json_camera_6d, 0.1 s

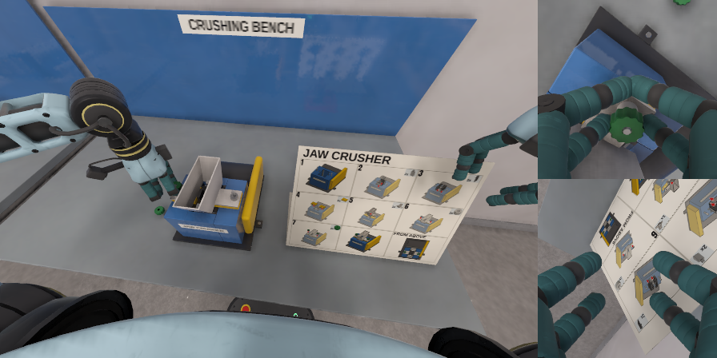R 355 5 293, 1 61 79, -42 -72 55, 36, tips 19 -26 131, 19 26 131, -19 26 131, -19 -26 131. L -253 26 447, 0 60 80, -49 -70 53, 0, tips 19 7 126, 19 -2 124, -19 -19 131, -19 18 130. Camera 550, 0 -61 -79
{"right": {"position": [0.355, 0.005, 0.293], "rotation": [-0.910, 0.335, -0.247, -0.416, -0.721, 0.555], "gripper": 0.036, "thumb": [0.019, -0.026, 0.131], "index": [0.019, 0.026, 0.131], "middle": [-0.019, 0.026, 0.131], "ring": [-0.019, -0.026, 0.131]}, "left": {"position": [-0.253, 0.026, 0.447], "rotation": [-0.872, 0.390, -0.297, -0.490, -0.696, 0.525], "gripper": 0.000, "thumb": [0.019, 0.007, 0.126], "index": [0.019, -0.002, 0.124], "middle": [-0.019, -0.019, 0.131], "ring": [-0.019, 0.018, 0.130]}}

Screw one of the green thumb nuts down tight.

{"right": {"position": [0.355, 0.005, 0.293], "rotation": [-0.909, 0.335, -0.246, -0.416, -0.721, 0.555], "gripper": 0.037, "thumb": [0.019, -0.026, 0.132], "index": [0.019, 0.026, 0.131], "middle": [-0.019, 0.026, 0.131], "ring": [-0.019, -0.026, 0.131]}, "left": {"position": [-0.254, 0.024, 0.448], "rotation": [-0.935, 0.282, -0.216, -0.355, -0.745, 0.565], "gripper": 0.000, "thumb": [0.019, -0.011, 0.114], "index": [0.019, 0.023, 0.105], "middle": [-0.019, 0.026, 0.097], "ring": [-0.019, -0.026, 0.098]}}
